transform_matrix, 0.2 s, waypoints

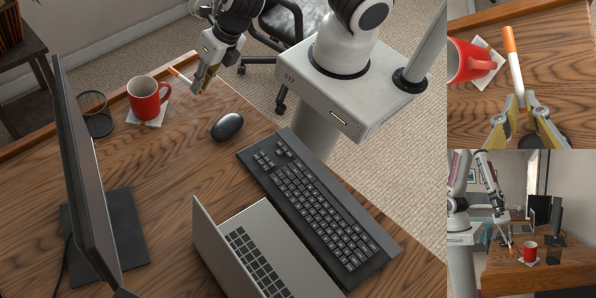R 365 -165 91, 25 -21 -94, -97 -8 -24, 14. Camera 800 399 843, -39 -41 -82, -77 64 4
matrix: 0.026 -0.967 0.252 0.365 -0.974 -0.081 -0.211 -0.165 0.224 -0.240 -0.945 0.091; gripper: 0.014

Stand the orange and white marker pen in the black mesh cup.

matrix: -0.518 -0.707 0.481 0.416 -0.849 0.496 -0.184 -0.182 -0.108 -0.504 -0.857 0.161; gripper: 0.000
